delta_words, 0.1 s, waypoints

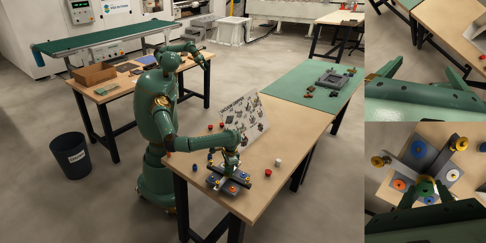R 197 858 844, 1 100 1, -15 -1 99, 54. L 168 676 1855, 60 79 -15, -25 0 -97, 110. Base. Camera 953, -2 55 84, 100 5 0

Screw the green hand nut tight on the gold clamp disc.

R near 1 ccw 29 L up 1 tipaway 0 B500500500
